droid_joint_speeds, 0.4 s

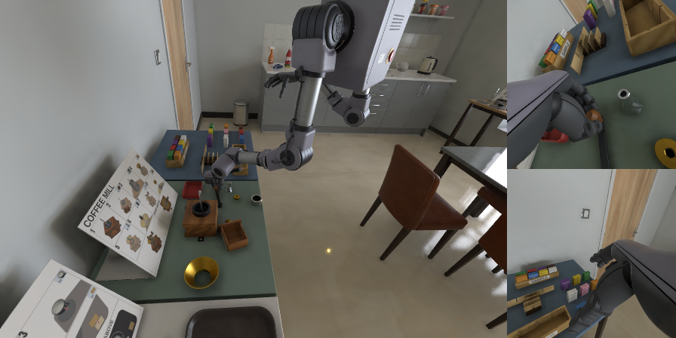R joints -11 8 138 23 -67 23, 442 -205 409, 29 49 -82, 96 -13 27, 96, tips 15 -12 123, 26 105 124, 5 106 125, -16 106 122, -40 102 103. L joints -8 4 78 24 -36 -31, 388 267 37, 0 0 -100, -95 31 0, 17, tips 15 -30 124, 22 -61 126, 5 -63 125, -12 -41 57, -27 -38 52. Torso joints 686. Base. Camera -267 833 759, 50 -65 -57, -76 -65 6

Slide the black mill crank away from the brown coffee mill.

[0.00, 0.00, 0.00, 0.00, 0.00, 0.00, 0.00, 0.000, 0.000, 0.000, 0.000, 0.000, 0.000, 0.000, 0.000, 0.000, 0.000, 0.000, 0.000, 0.000, 0.000, 0.000, 0.17, -0.11, -0.17, -0.14, 0.01, 0.03, 0.98, 0.004, -0.026, -0.022, -0.003, 0.013, -0.010, 0.000, 0.013, -0.010, 0.000, -0.003, -0.003, -0.001, -0.002, -0.002, 0.000, 0.000, 0.000, 0.000]
